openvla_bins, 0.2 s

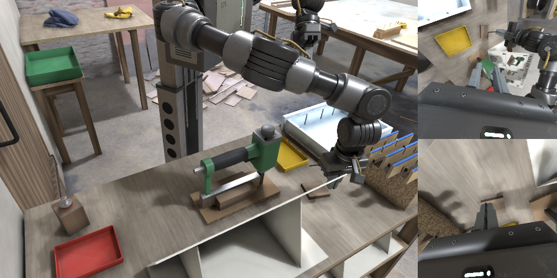R 355 131 821, 0 72 70, -99 11 -11, 3. L 291 -208 857, -3 100 4, -3 4 -100, 26. Base. Camera 687, 1 -79 -61

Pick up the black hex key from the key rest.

125 94 112 158 133 134 0 128 128 128 128 128 128 59 128 128 128
